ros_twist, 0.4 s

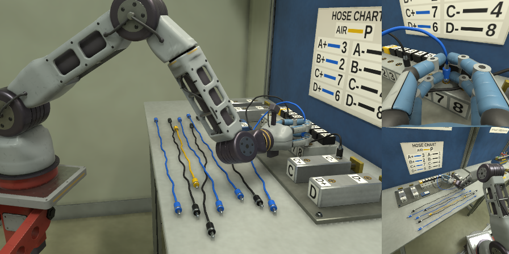R 486 -753 94, 73 -68 0, -68 -73 5, 1, tips 18 -6 147, 18 11 148, -18 14 146, -18 -11 146. Base. Camera -469 -620 402, 93 18 -32, 19 -98 0

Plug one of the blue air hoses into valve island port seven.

twist: {linear: {x: 0.000, y: -0.001, z: -0.021}, angular: {x: 0.00, y: 0.00, z: 0.00}}
gripper: {position: 0.000}
thumb: {thumb_x: 0.000, thumb_y: 0.000, thumb_z: 0.000}
index: {index_x: 0.000, index_y: 0.000, index_z: 0.000}
middle: {middle_x: 0.000, middle_y: 0.000, middle_z: 0.000}
ring: {ring_x: 0.000, ring_y: 0.000, ring_z: 0.000}
cmd_vel: {linear: {x: 0.000, y: 0.000}, angular: {z: 0.000}}
